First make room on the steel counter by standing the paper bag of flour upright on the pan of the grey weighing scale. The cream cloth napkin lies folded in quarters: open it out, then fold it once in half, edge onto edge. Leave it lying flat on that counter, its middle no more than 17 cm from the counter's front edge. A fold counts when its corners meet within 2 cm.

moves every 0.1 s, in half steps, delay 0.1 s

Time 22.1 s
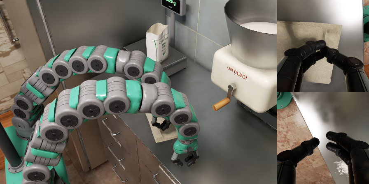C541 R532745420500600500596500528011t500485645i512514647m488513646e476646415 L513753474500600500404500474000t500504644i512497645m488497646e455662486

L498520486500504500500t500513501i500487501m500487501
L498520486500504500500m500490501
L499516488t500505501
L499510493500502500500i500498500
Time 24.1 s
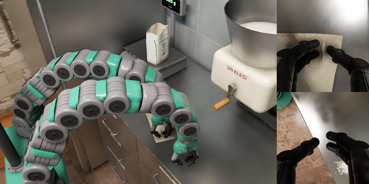C541 R532745420500600500596500528011t500485645i512514647m488513646e476646415 L513762471500600500403500477011t500514645i512487646m488487647e456666484

Lt500496500i500504500
Lt500496500i500504500m500504500
Lt500496500i500505500m500504500
Lt500496500m500504500
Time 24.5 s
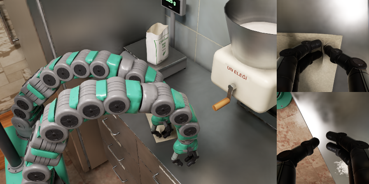C541 R532745420500600500596500528011t500485645i512514647m488513646e476646415 L513762471500600500403500477001t500510645i512491646m488492646e456666484

Lt500495500i500505500m500504500
Lt500495500i500505500m500504500
Lt500495500i500505500m500504500
Lt500494500i500506500m500505500
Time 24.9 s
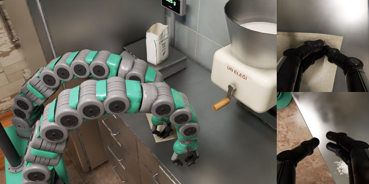C541 R532745420500600500596500528011t500485645i512514647m488513646e476646415 L513762471500600500403500477000t500507646i512494647m488495647e456666484

Lt500495498i500504499m500503499
L500502500t500491496i500508497m500507497
Lt500489495i500509496m500509496
hold
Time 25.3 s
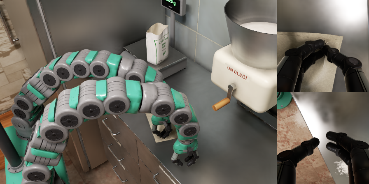C541 R532745420500600500596500528011t500485645i512514647m488513646e476646415 L513761471500600500403500477000t500506647i512495648m488496648e456666484

hold
hold
L498494504
L499484506
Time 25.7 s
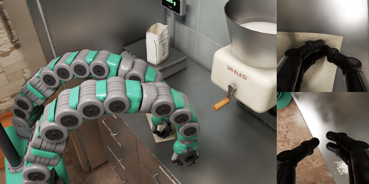C541 R532745420500600500596500528011t500485645i512514647m488513646e476646415 L513761471500600500403500477000t500506647i512495648m488496648e456665484

L498468512
L497460514
L495464513
L495474509
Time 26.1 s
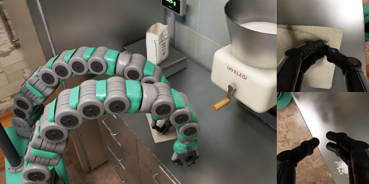C541 R532745420500600500596500528011t500485645i512514647m488513646e476646415 L512754474501600500403501477000t500506647i512495648m488496648e454661486

L497486505
hold
hold
hold
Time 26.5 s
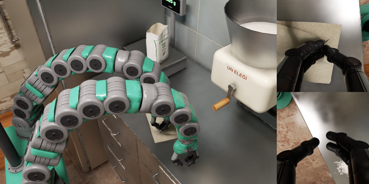C541 R532745420500600500596500528011t500485645i512514647m488513646e476646415 L512752475500600500403500477000t500506647i512495648m488496648e454661486

hold
hold
hold
hold
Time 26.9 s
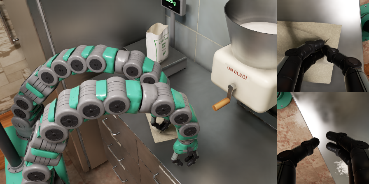C541 R532745420500600500596500528011t500485645i512514647m488513646e476646415 L512752475500600500403500477000t500506647i512495648m488496648e454661486

hold
hold
hold
hold
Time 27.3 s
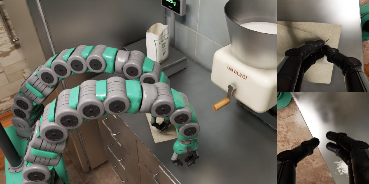C541 R532745420500600500596500528011t500485645i512514647m488513646e476646415 L512752475500600500403500477000t500506647i512495648m488496648e454661486

hold
hold
hold
hold
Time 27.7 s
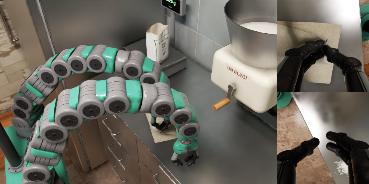C541 R532745420500600500596500528011t500485645i512514647m488513646e476646415 L512752475500600500403500477000t500506647i512495648m488496648e454661486

hold
hold
hold
hold
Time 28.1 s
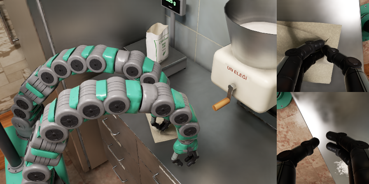C541 R532745420500600500596500528011t500485645i512514647m488513646e476646415 L512752475500600500403500477000t500506647i512495648m488496648e454661486

hold
hold
hold
hold
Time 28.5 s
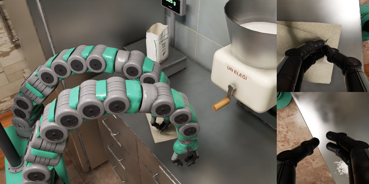C541 R532745420500600500596500528011t500485645i512514647m488513646e476646415 L512752475500600500403500477000t500506647i512495648m488496648e454661486

hold
hold
hold
hold
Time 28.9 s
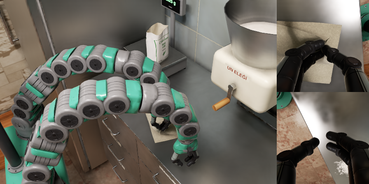C541 R532745420500600500596500528011t500485645i512514647m488513646e476646415 L512752475500600500403500477000t500506647i512495648m488496648e454661486

hold
hold
hold
hold
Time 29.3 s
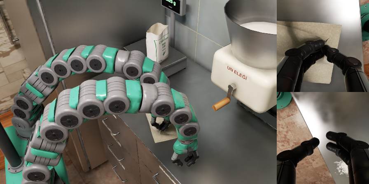C541 R532745420500600500596500528011t500485645i512514647m488513646e476646415 L512752475500600500403500477000t500506647i512495648m488496648e454661486

hold
hold
hold
hold
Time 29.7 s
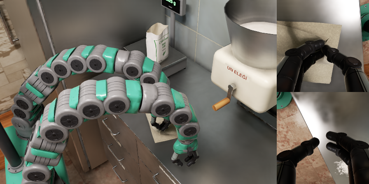C541 R532745420500600500596500528011t500485645i512514647m488513646e476646415 L512752475500600500403500477000t500506647i512495648m488496648e454661486

hold
hold
hold
hold
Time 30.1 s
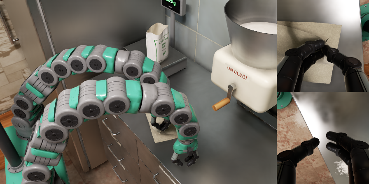C541 R532745420500600500596500528011t500485645i512514647m488513646e476646415 L512752475500600500403500477000t500506647i512495648m488496648e454661486

hold
hold
hold
hold
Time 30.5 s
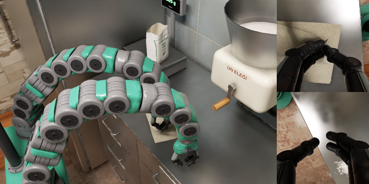C541 R532745420500600500596500528011t500485645i512514647m488513646e476646415 L512752475500600500403500477000t500506647i512495648m488496648e454661486

hold
hold
hold
hold
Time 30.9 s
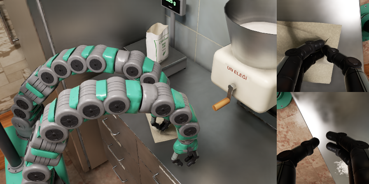C541 R532745420500600500596500528011t500485645i512514647m488513646e476646415 L512752475500600500403500477000t500506647i512495648m488496648e454661486

hold
hold
R495500504500502500500 L507496508
R487502511500504500500 L512490520500498496500
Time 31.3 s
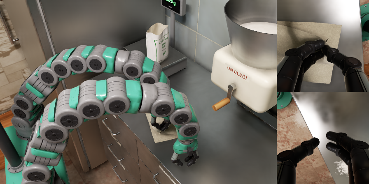C541 R531745421500600500596500528012t500485645i512514647m488513646e475646415 L513752475500600500403500477000t500506647i512495648m488496648e454661487

R476502524500504500500 L524482537500496491500
R467504533500506500500 L532474551499496488500
R459506544500506500500 L540470566498496486500
R454508553499508502500 L545468573499494484500
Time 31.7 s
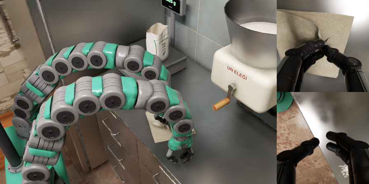C541 R525746427501600500597499524012t500485645i512514647m488513646e470645420 L519747485508600500404507474000t500506647i512495648m488496648e454659493

R457510565499506502500 L547474574499492484500
R460514576502504501500 L547484570499492484500
R467522584502502501500 L545498564499492484500
R473526590 L542508558500492487500
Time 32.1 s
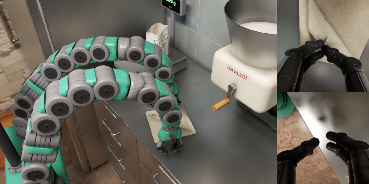C541 R517749442500600500598500521012t500485645i512514647m488513646e465645431 L529744499518598500407517469000t500506647i512495648m488496648e455659502

R481524585 L537516546499492488500
R485520571 L529516535498494490500
R488514553 L520514526499494493500
R494510533 L515508519501496494500
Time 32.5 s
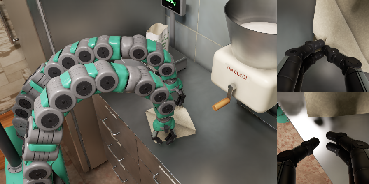C541 R514754457500600500598500521012t500485645i512514647m488513646e464648443 L535746508524597500409523464000t500506647i512495648m488496648e457662507

R496504516
hold
hold
R500500500
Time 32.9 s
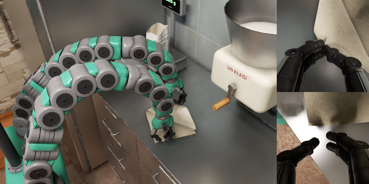C541 R513754459500600500598500520012t500485645i512514647m488513646e463648444 L536747509526597501410524464000t500506647i512495648m488496648e457662508

hold
hold
hold
hold
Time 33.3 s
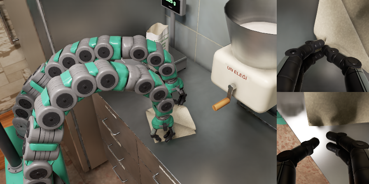C541 R513754459500600500598500521012t500485645i512514647m488513646e464648444 L536747509526597501410524463000t500506647i512495648m488496648e457662508

hold
hold
hold
hold
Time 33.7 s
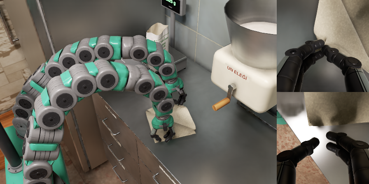C541 R513754459500600500598500521012t500485645i512514647m488513646e464648444 L536747509526597501410524464000t500506647i512495648m488496648e457662508

hold
hold
hold
hold
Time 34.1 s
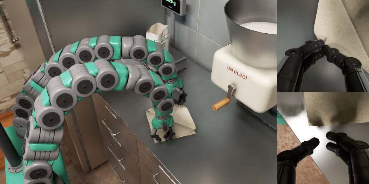C541 R513754459500600500598500521012t500485645i512514647m488513646e464648444 L536747509526597501410524464000t500506647i512495648m488496648e457662508

hold
hold
hold
hold
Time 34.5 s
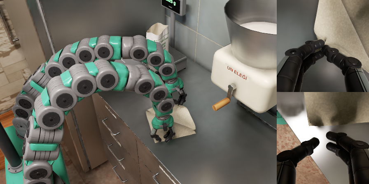C541 R513754459500600500598500521012t500485645i512514647m488513646e464648444 L536747509526597501410524464000t500506647i512495648m488496648e457662508

hold
hold
hold
hold
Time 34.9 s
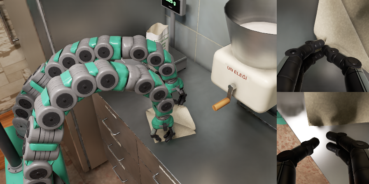C541 R513754459500600500598500521012t500485645i512514647m488513646e464648444 L536747509526597501410524464000t500506647i512495648m488496648e457662508

hold
hold
hold
hold
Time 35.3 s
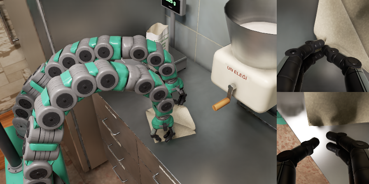C541 R513754459500600500598500521012t500485645i512514647m488513646e464648444 L536747509526597501410524463000t500506647i512495648m488496648e457662508

hold
hold
hold
hold
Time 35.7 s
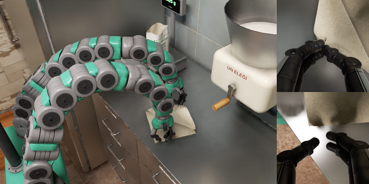C541 R513754459500600500598500521012t500485645i512514647m488513646e464648444 L536747509526597501410524463000t500506647i512495648m488496648e457662508

hold
hold
hold
R499502511500502500500
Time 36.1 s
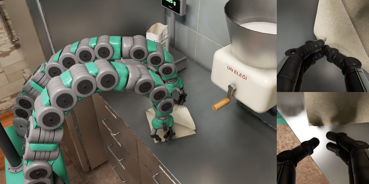C541 R513754459500600500598500521012t500485645i512514647m488513646e464648444 L536747509526597501410524463000t500506647i512495648m488496648e457662508

R499506524m500501500
R497510541
R495512549
R495512545
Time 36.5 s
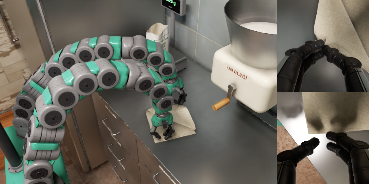C541 R513756467500600500598500520012t500485645i512514647m488514646e463650449 L536747509526597501410524463000t500506647i512495648m488496648e457662508

R495510531500502500500
R498506517
R499502506
hold
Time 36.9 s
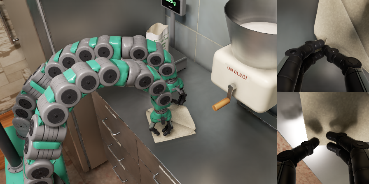C541 R512757471500600500598500519012t500485645i512514647m488514646e463651452 L536747509526597501410524464000t500506647i512495648m488496648e457662508

hold
hold
R500506500
R500514500
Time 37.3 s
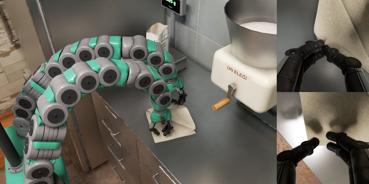C541 R512758471500600500598500519012t500485645i512514647m488514646e463651452 L536747509526597501410524464000t500506647i512495648m488496648e457662508

R500520500
R500522500
R500516500
R500510500
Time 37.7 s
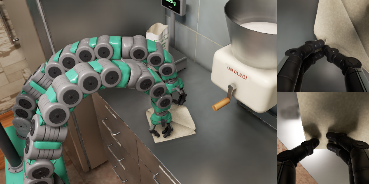C541 R512761471500600500598500519012t500485645i512514647m488514646e465653453 L536747509526597501410524464000t500506647i512495648m488496648e457662508

hold
R500502500
hold
hold
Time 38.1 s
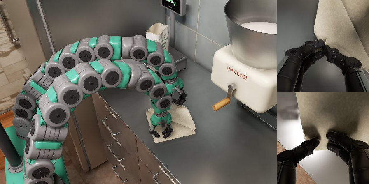C541 R512762471500600500598500519012t500485645i512514647m488514646e465654453 L536747509526597501410524464000t500506647i512495648m488496648e457662508

hold
Ri500501500
Rt500502500i500497500m500498500
Rt500504500i500495500m500496500
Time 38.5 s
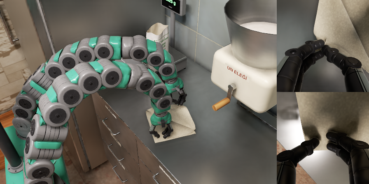C541 R512762471500600500598500519011t500485645i512514647m488514646e465654453 L536747509526597501410524464000t500506647i512495648m488496648e457662508

hold
Rt500504500i500495500m500496500
Rt500504500i500495500m500496500
Rt500504500i500495500m500496500
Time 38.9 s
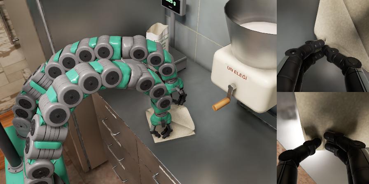C541 R512762471500600500598500519001t500490645i512508647m488509646e465654453 L536747509526597501410524464000t500506647i512495648m488496648e457662508

Rt500504500i500495500m500496500
Rt500504500i500495500m500496500
Rt500504500i500495500m500496500
Rt500505500m500496500
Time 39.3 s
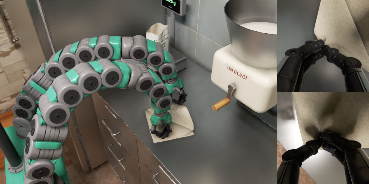C541 R512762471500600500598500519000t500493646i512504647m488505647e465654453 L536747509526597501410524464000t500506647i512495648m488496648e457662508

Rt500506499i500496499m500495500
Rt500504498i500495498m500497499
Rt500508496i500492497m500494497
Rt500509496i500491497m500493497
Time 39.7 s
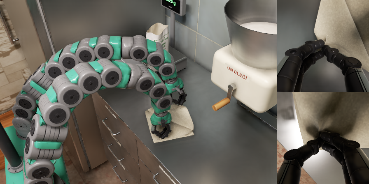C541 R512762471500600500598500519000t500494646i512503648m488504647e465654453 L536747509526597501410524464000t500506647i512495648m488496648e457662508

Rt500509496i500492497m500494497
hold
hold
hold
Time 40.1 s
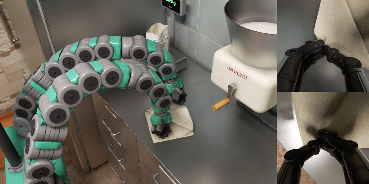C541 R512762471500600500598500519000t500496645i512500647m488504647e465654453 L536747509526597501410524464000t500506647i512495648m488496648e457662508

R498494504
R498482508
R498468512
R497460514
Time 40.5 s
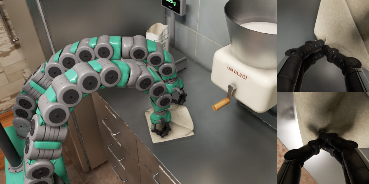C541 R512758472500600500598500519000t500496645i512500647m488504647e463652454 L536747509526597501410524464000t500506647i512495648m488496648e457662508

R496464512
R499472511
hold
R501494503
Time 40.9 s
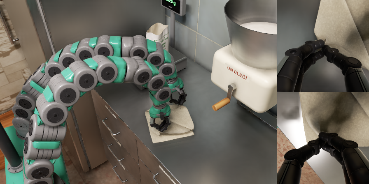C541 R511753474500600500598500519000t500496645i512500647m488504647e461649454 L536747509526597501410524464000t500506647i512495648m488496648e457662508

hold
hold
hold
hold
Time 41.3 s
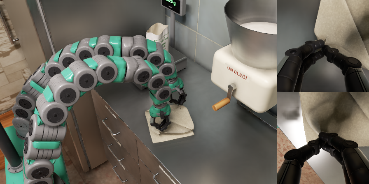C541 R511753474500600500598500519000t500496645i512500647m488504647e462649454 L536747509526597501410524464000t500506647i512495648m488496648e457662508

hold
hold
hold
hold
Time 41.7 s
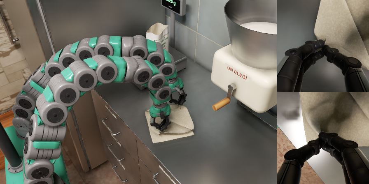C541 R511753474500600500598500519000t500496645i512500647m488504647e462649454 L536747509526597501410524464000t500506647i512495648m488496648e457662508

hold
hold
hold
hold
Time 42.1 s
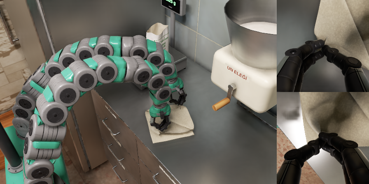C541 R511753474500600500598500519000t500496645i512500647m488504647e462649454 L536747509526597501410524464000t500506647i512495648m488496648e457662508

hold
hold
hold
hold
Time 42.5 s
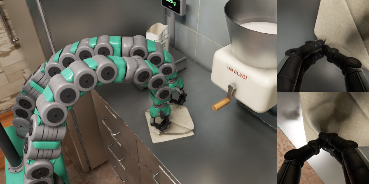C541 R511753474500600500598500519000t500496645i512500647m488504647e462649454 L536747509526597501410524464000t500506647i512495648m488496648e457662508

hold
hold
hold
hold
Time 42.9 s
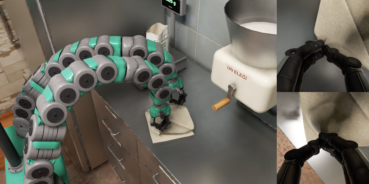C541 R511753474500600500598500519000t500496645i512500647m488504647e462649454 L536747509526597501410524463000t500506647i512495648m488496648e457662508

hold
hold
hold
hold
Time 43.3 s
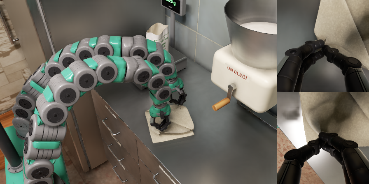C541 R511753474500600500598500519000t500496645i512500647m488504647e462649454 L536747509526597501410524464000t500506647i512495648m488496648e457662508

hold
hold
hold
hold
